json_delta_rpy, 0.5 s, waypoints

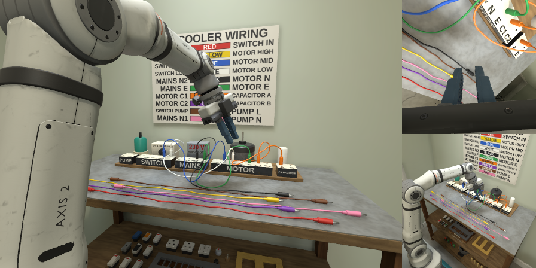R 545 -166 156, 16 -42 -89, 74 -54 39, 17. Camera -55 -208 248, 97 22 -14, 22 -97 0

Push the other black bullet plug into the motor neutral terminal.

{"arm": {"position": {"x": -25.6, "y": -71.9, "z": -26.4}, "rotation": {"roll": -8.1, "pitch": 21.7, "yaw": 18.8}}}
